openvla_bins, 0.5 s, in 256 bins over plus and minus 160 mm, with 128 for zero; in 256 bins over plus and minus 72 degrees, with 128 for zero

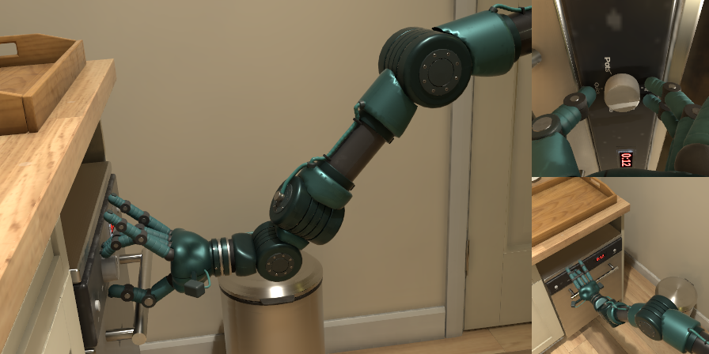R -229 141 1033, -99 10 -10, -6 -94 -34, 53, tips 0 -37 144, 35 101 131, 12 34 147, -12 34 147, -35 101 131. Camera 1113, -6 -94 -34

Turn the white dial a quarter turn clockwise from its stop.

128 128 128 128 128 128 85 128 131 128 128 127 129 128 125 128 128 125 128 128 128 129
